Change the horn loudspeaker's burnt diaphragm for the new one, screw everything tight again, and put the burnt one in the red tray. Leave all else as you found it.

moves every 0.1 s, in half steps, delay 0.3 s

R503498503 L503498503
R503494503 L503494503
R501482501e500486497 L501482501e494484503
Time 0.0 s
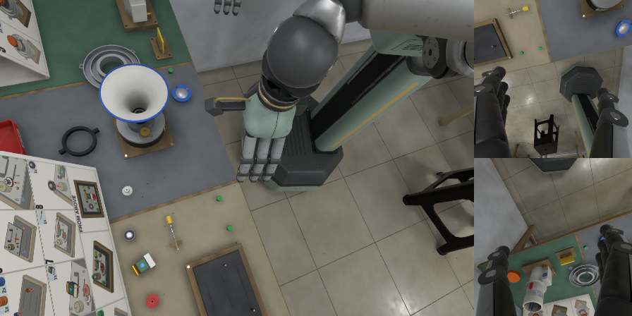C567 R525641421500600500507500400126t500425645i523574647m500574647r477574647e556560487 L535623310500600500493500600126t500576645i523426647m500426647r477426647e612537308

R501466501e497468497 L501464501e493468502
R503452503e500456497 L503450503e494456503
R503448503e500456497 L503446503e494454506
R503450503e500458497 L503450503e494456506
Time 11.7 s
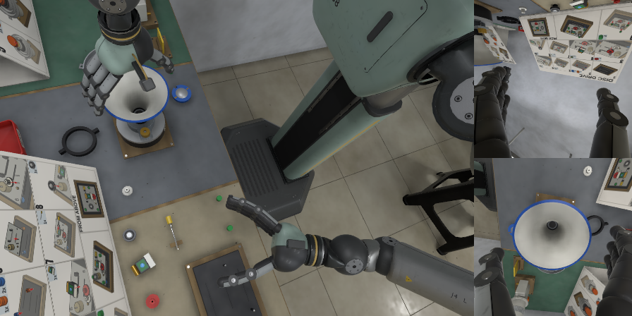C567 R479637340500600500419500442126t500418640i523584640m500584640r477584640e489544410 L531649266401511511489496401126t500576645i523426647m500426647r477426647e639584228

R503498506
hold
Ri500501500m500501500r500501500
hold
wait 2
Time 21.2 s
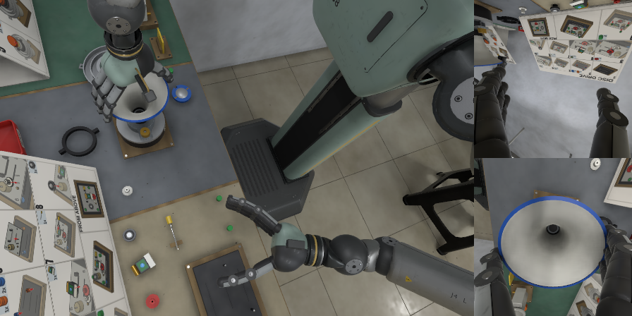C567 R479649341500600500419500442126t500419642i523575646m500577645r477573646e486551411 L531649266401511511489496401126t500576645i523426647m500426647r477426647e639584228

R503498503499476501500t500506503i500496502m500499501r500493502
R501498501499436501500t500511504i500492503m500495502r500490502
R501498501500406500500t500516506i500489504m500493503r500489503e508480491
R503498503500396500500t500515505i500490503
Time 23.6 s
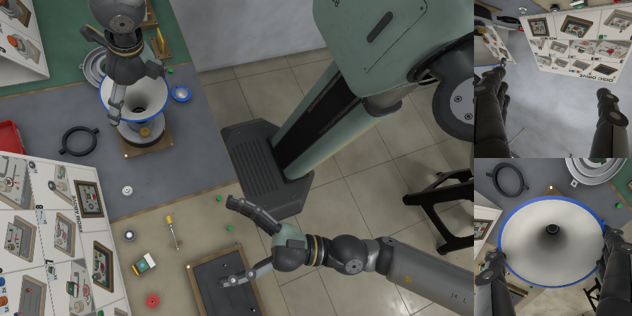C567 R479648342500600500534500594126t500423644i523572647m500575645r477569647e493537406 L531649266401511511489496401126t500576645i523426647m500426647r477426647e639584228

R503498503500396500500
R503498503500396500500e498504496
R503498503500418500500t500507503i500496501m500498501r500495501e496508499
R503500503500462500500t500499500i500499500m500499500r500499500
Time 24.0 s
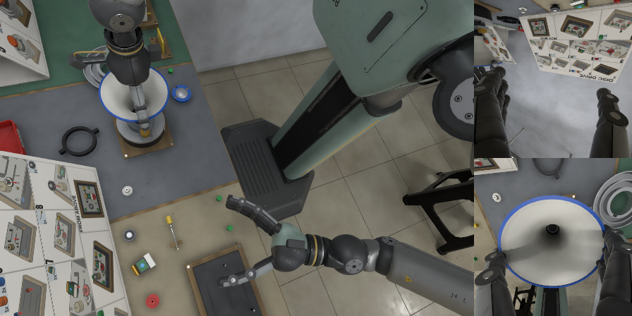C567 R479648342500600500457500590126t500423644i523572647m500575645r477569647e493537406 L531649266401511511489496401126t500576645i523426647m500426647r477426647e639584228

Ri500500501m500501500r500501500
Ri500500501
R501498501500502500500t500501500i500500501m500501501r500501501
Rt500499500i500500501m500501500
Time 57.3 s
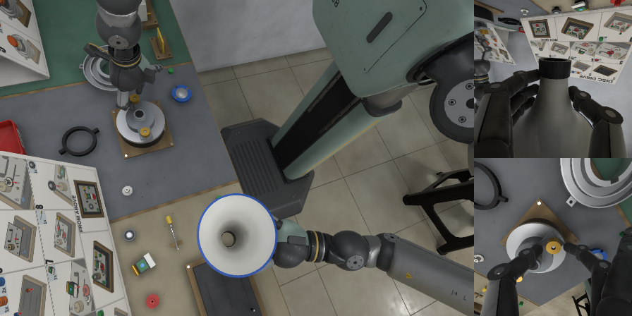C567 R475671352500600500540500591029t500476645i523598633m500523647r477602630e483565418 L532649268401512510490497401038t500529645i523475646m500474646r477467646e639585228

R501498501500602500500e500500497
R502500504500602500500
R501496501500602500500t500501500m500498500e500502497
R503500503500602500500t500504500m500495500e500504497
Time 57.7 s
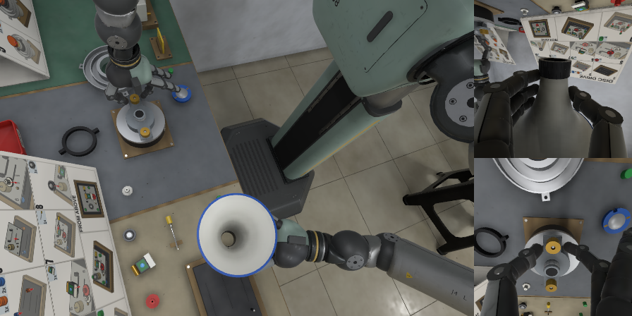C567 R475671352500600500592500538029t500476645i523599633m500523647r477603629e482569419 L532649268401512510490497401038t500529645i523475646m500474646r477467646e639585228

R501498501500598500500m500495500e500492497
R503500503500564500500t500504500m500495500
R500498503500524500500t500504500m500495500
Rt500502500m500495500
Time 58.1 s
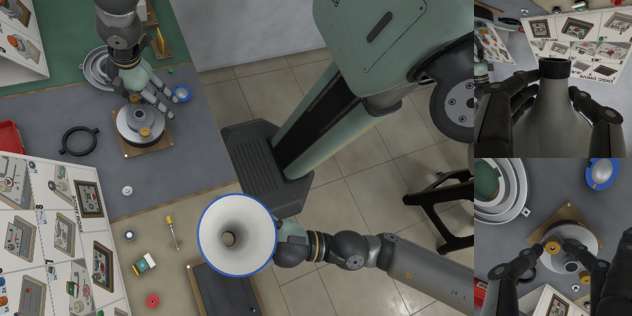C567 R475671352500600500593500464025t500478645i523599633m500520647r477603629e482570419 L532649268401512510490497401038t500529645i523475646m500474646r477467646e639585228

Rt500501500m500497499
R501498501500496500500t500505498i500502498m500491496r500497502
R501498501500462500500t500509496i500499501m500485493r500494505e501488493
R500500503500422500500t500511495i500496503m500482492r500494505
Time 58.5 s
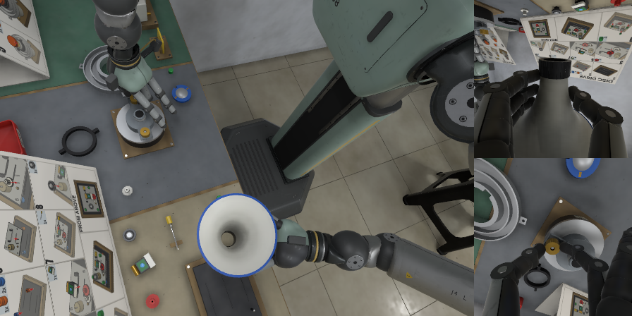C567 R475671352500600500584500446019t500480645i523599633m500517647r477603629e482569419 L532649268401512510490497401038t500529645i523475646m500474646r477467646e639585228

R502498504500402500500t500511496i500494504r500494505
R502496504499398501500i500494504r500494505e504474490
R500498503499398501500i500493504m500483493r500493505
R500498503500398500500i500493504r500493504
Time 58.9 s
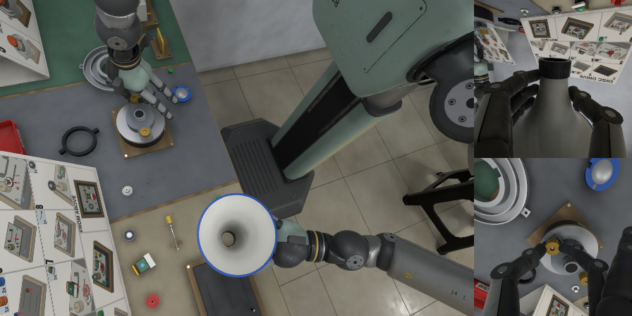C567 R475671352500600501598500482016t500481644i523595635m500515646r477597634e482567418 L532649268401512510490497401038t500529645i523475646m500474646r477467646e639585228

R501498501500398500500i500493504r500493504
R501498501500396500500i500493504r500493504e505474486
R501496501500398500500i500493504r500493504
R501498501500398500500i500494503r500493504
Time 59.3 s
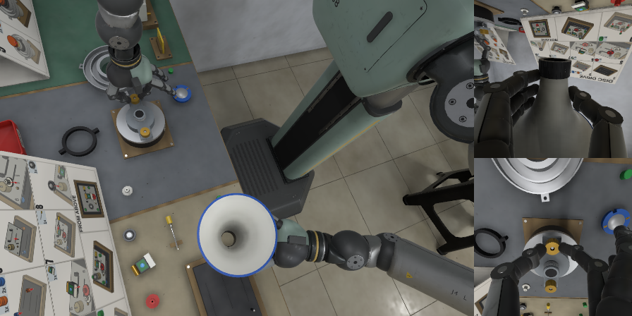C567 R475671353500600500583500555016t500481644i523587640m500515646r477589639e483562416 L532649268401512510490497401038t500529645i523475646m500474646r477467646e639585228

R501498501499398499500e503492494
R501498501499398499500
R501498501500398500500e501496496
R501496501500396500500e500500497
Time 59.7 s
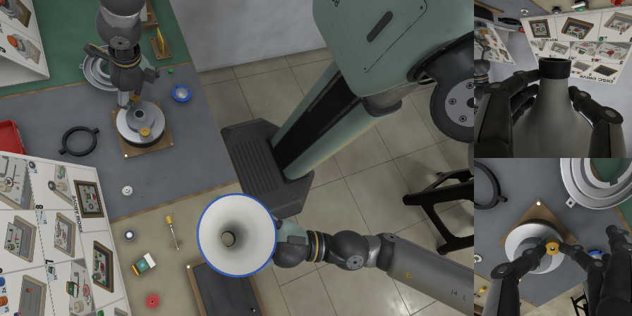C567 R475671353500600501521500598016t500482644i523580644m500515646r477581644e484557414 L531649268401512510490497401038t500529645i523475646m500474646r477467646e639585228

R501498501500398500500e499502501
R501498501499396501500e500502500
R501498501500398500500
R501498501500402500500t500508498i500499500m500486495r500499500
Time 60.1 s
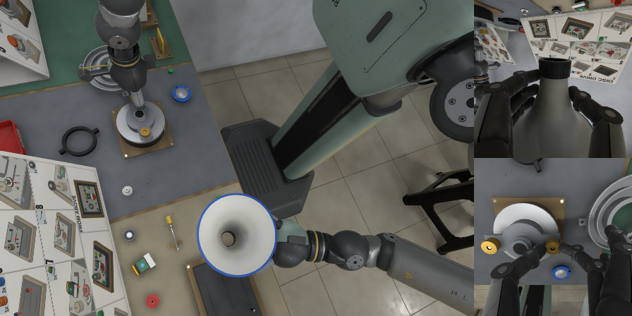C567 R474671353500600501448500585016t500482644i523579645m500515646r477579645e485556413 L531649268401512510490497401038t500529645i523475646m500474646r477467646e639585228

R501498501500436500500t500503499m500494498
R503498503499476499500t500499500i500501500m500501500r500501500
Ri500501500r500501500
R501500501500506500500t500499500
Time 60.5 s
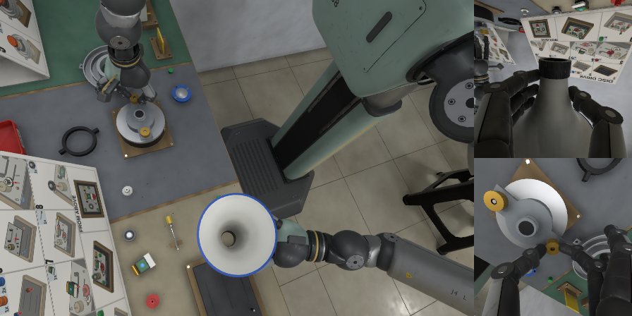C567 R474671352499600500404499530016t500482644i523578645m500516646r477579645e485554412 L532649268401512510490497401038t500529645i523475646m500474646r477467646e639585228

R501500501500542500500t500499500m500500499
R501498501500580500500t500497500m500502500
R502498504500598500500m500503500
R502500504500600500500t500499500
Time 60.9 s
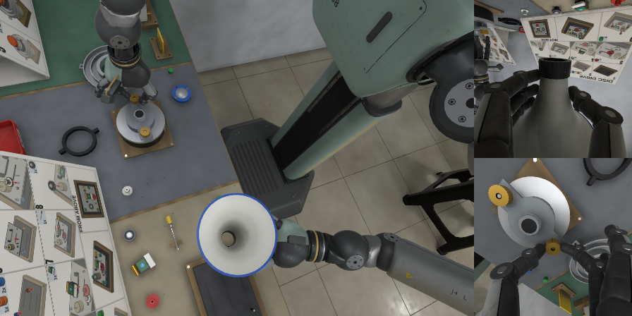C567 R474671352500600500405500530020t500480644i523579645m500518647r477580645e485553412 L532649268401512510490497401038t500529645i523475646m500474646r477467646e639585228

R502500504500602500500i500501499r500501499
R502498504500604500500t500499500i500512493m500502500r500512493
R501498501500602500500t500498500i500514492r500514492e496520504
R501500501501602501500i500514492r500515491
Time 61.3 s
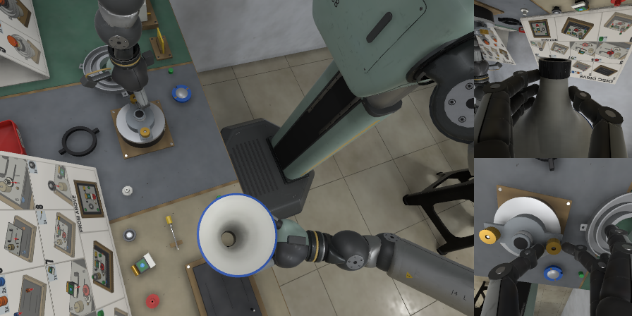C567 R475671352500600500448500586025t500478644i523579645m500521647r477580645e484558415 L532649268401512510490497401038t500529645i523475646m500474646r477467646e639585228

R501500501501602501500i500512492r500511492
R500498503500602500500i500510492r500507494
R500498503499602501500
R500498503499604501500r500504496
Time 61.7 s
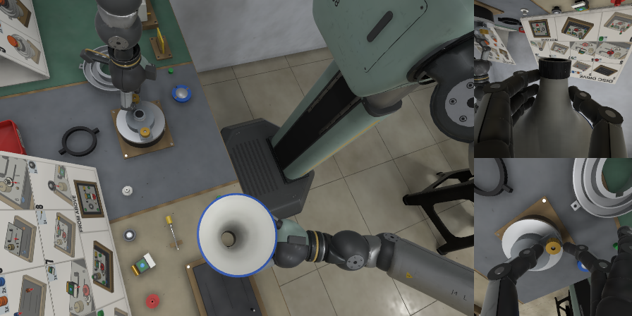C567 R475671352500600501522499597028t500477644i523594636m500522647r477595636e483563417 L532649268401512510490497401038t500529645i523475646m500474646r477467646e639585228

R500498503500602500500i500502498r500507494e499518501
R500498503500602500500e500498497
R501498501500602500500i500501499r500504496e500496497
R501498501500604500500m500499500r500502498
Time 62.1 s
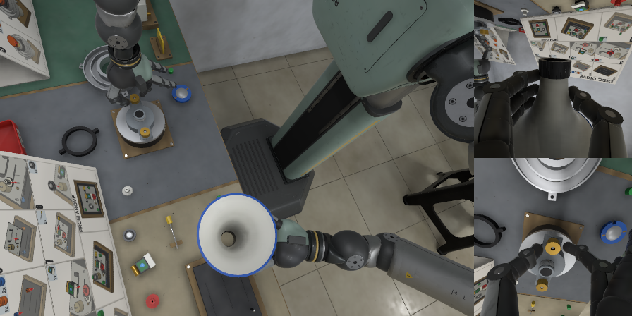C567 R474671353500600500584500555028t500476644i523601630m500522647r477597634e482569419 L532649268401512510490497401038t500529645i523475646m500474646r477467646e639585228

R503500503500602500500t500504500m500495500e500500497
R503498503500596500500 Li500505499m500507499r500505500
R501496501500564500500m500495500
Rt500504500m500495500
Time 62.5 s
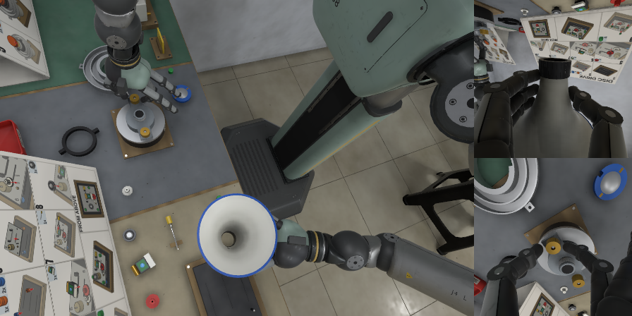C567 R474671352500600500598500481028t500476644i523602629m500522647r477602629e482570420 L532649268401512510490497401038t500529645i523475646m500474646r477467646e639585228

R501498501500504500500t500504500m500495500
Rm500499500
Rt500501499m500496498
R500498503500494500500t500505498i500497503m500489496r500496503
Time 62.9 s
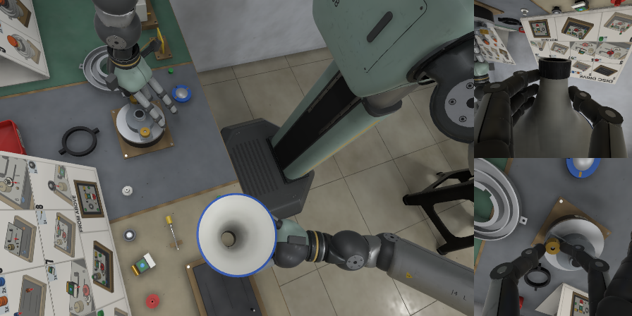C567 R474670352500600500584500446018t500481644i523602629m500517647r477603629e482570420 L532649268401512510490497401038t500529645i523475646m500473646r477467647e639585228

R500498503500462500500t500510496i500495505m500483493r500494505e501486493
R501498501497422500500t500511496i500494505m500482492r500494505
R500498503497402500500i500494505r500494505
R500498503500398500500i500494505r500494505e503478489
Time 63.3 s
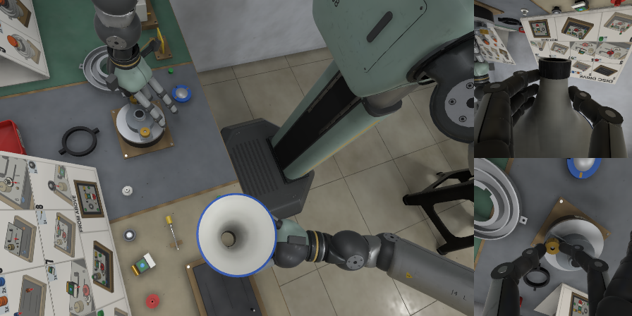C567 R474670352500600501587500451016t500482644i523601630m500515647r477601631e482570419 L532649268401512510490497401038t500529645i523475646m500473646r477467647e639585228

R501498501500398500500i500493505r500493505
R501498501500398500500i500493505r500493504
R500500503500396500500r500493504e505474483
R501500501500398500500i500495503r500493504
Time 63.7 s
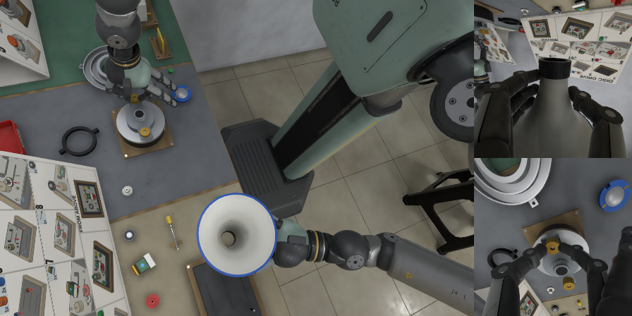C567 R475670352500600500598500520015t500482644i523595636m500515646r477594637e482566418 L532649268401512510490497401038t500529645i523475646m500473646r477467647e639585228

R501498501499398501500r500493504
R500498503499396501500i500497502m500482493r500493504
R500500503500398500500i500497502
R500500500500398500500e503490489
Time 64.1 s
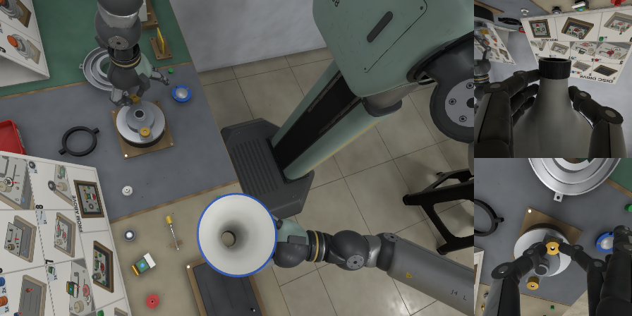C567 R475670352500600501557499582015t500482644i523587641m500515646r477585642e483560415 L532649268401512510490497401038t500529645i523475646m500473646r477467647e639585228

R500500500500396500500i500499500
R501500501499396499500e501498496
R501500501500398500500e500502500
R500500503500398500500i500497501
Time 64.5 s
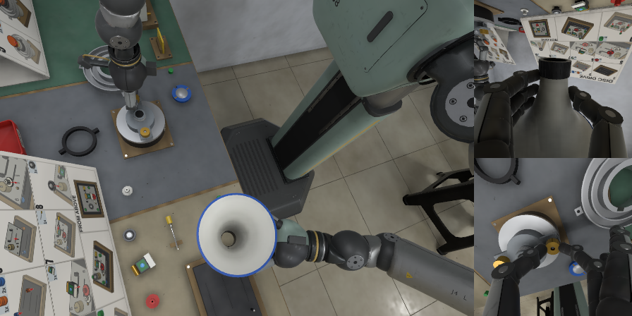C567 R474671353500600500484500599015t500483644i523584643m500515646r477579645e484556414 L532649268401512510490497401038t500529645i523475646m500473646r477467647e639585228

R501500501500396500500e500500497
R501500501500402500500t500508497m500486494
R501500501499436499500t500503499i500501500m500494498
Rt500499500i500503499m500501500
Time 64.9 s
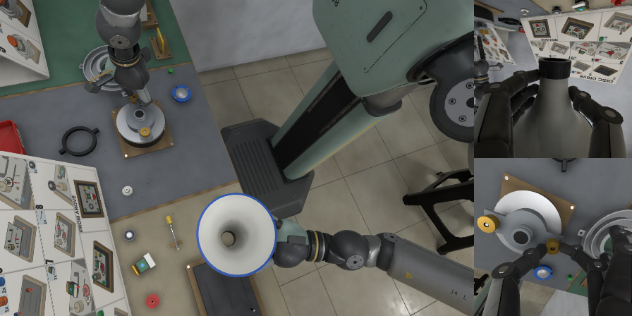C567 R474670353500600500420499559015t500482644i523583643m500515646r477579645e485555413 L531649268401512510490497401038t500529645i523475646m500473646r477467647e639585228

hold
Rt500499500
Rt500499500m500500499
Rt500497500m500502500
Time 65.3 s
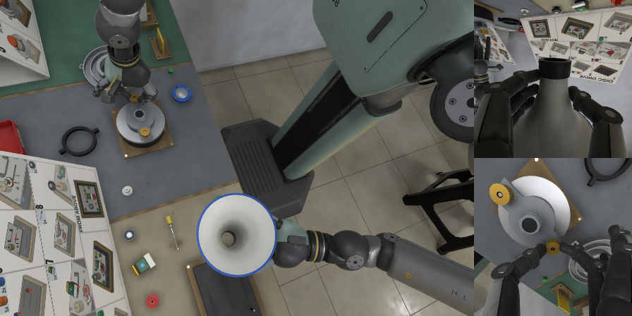C567 R474670352500600500403500525018t500481644i523584643m500517647r477579645e485554412 L532649268401512510490497401038t500529645i523475646m500473646r477467647e639585228

Rt500495500m500504500
Rt500496500m500504500
Rt500498500i500507496m500504500r500509495
R500500503500516500500i500511493m500502500r500514492
R500500503500556500500t500499500i500510493r500517489
R500498503500588500500t500499501i500507494r500512492
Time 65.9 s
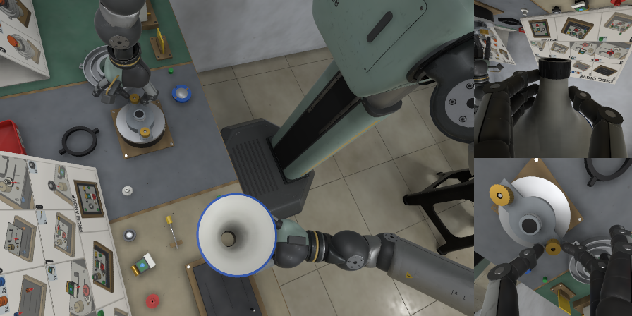C567 R474671352500600500403500526026t500477644i523585642m500521647r477579645e485554412 L532649268401512510490497401038t500529645i523475646m500473646r477467647e639585228

R502498504500600500500i500507494r500510492
R503498503500602500500i500507494
R503500503501604501500r500503497
R501500501501602501500i500503497r500504496
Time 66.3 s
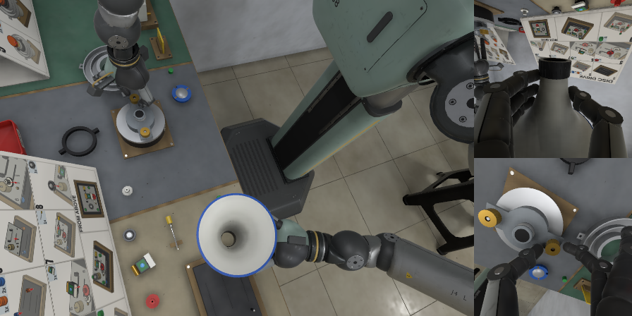C567 R474671352500600500425500566028t500476645i523596635m500522647r477597634e484557414 L532649268401512510490497401038t500529645i523475646m500473646r477467647e639585228

R500500500500602500500t500499500r500504496
R501500501500602500500i500501499r500503498
R501498501500602500500
R500498503499600501500r500504497e499518501
